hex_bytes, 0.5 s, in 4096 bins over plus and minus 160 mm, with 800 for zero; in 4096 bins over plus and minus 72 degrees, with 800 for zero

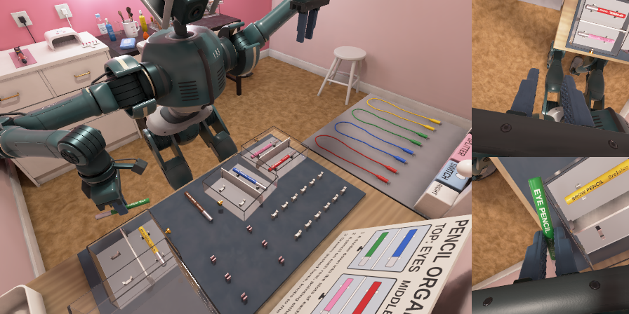R -301 505 344, 0 100 0, 38 0 -92, 11. L 191 244 742, 0 100 0, -76 0 -65, 28. Base. Camera 599, -2 70 71, 100 3 0

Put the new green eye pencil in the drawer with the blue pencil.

DF18B37A17F7804AE8FFC800800800800800800BDA800800800
